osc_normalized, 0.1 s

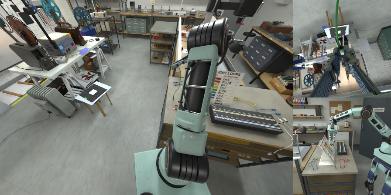R 580 -177 1214, 34 69 -64, -90 44 0, 10. Base. Camera -3 123 1588, 64 -10 -76, -16 -99 0

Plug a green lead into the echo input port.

[-0.002, 0.004, 0.026, 0.000, 0.000, 0.000, 1.00, 0.000, 0.000, 0.000]
